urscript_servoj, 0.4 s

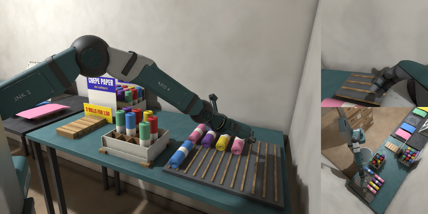R joints 96 55 71 -1 66, 11 -801 80, 49 -57 -66, -80 -60 -8, 45, tips 15 17 124, 22 77 126, 4 77 126. Torso joints 558. Base. Camera -492 -233 432, 86 -41 -32, -43 -90 0
servoj([1.6784, 0.9611, 1.2325, -0.0155, 1.1523])
rq_move(135)
set_thumb([0.015, 0.017, 0.124])
set_index([0.022, 0.077, 0.126])
set_middle([0.004, 0.077, 0.126])
set_torso([0.558])
set_base([0.000, 0.000, 0.0000])

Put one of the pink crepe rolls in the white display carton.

servoj([1.6811, 0.9955, 1.2287, -0.0492, 1.1521])
set_base([0.000, 0.000, 0.0002])
